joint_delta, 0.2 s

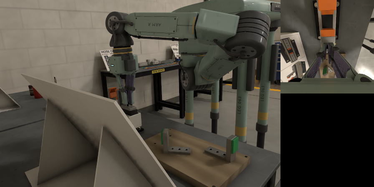R joints -64 113 64 122 57 97 24, 569 -34 135, 0 0 -100, -100 0 0, 5. Torso joints 591. Base. Camera 934 523 315, -59 -77 -24, -78 62 -7

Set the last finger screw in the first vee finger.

R500499501502501499499496 B500500500
